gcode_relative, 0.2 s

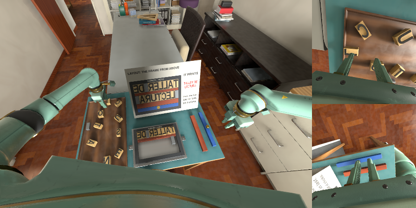R 400 -301 131, 0 0 -100, -96 -29 0, 18. L 485 377 67, -1 -1 -100, -97 -24 1, 53. Base. Camera 115 10 654, 56 8 -83, 13 -99 0

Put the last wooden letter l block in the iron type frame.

T2 G91 G1 X25.5 Y7.6 Z-1.8 A-0.1 B-0.2 C5.3 S52.7
